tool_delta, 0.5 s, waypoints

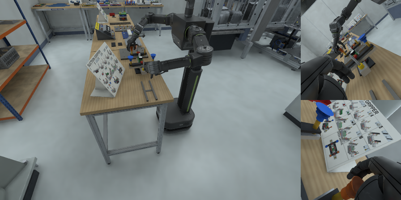R -167 555 1325, -4 100 -2, -75 -5 -66, 48, tips 13 9 104, 20 71 105, 5 69 106, -9 34 53, -18 34 47. L 11 524 849, -8 94 33, 23 34 -91, 52, tips 13 -7 105, 20 -71 106, 6 -72 105, -9 -34 55, -18 -33 50. Base. Camera 1595, 1 67 74, 100 -2 0

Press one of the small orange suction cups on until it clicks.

R497501471504500500499i500499500m500500500r500500502l500500502 L500500500500500500501t500500500i500500500m500500500r500500500l500500500 B500500500
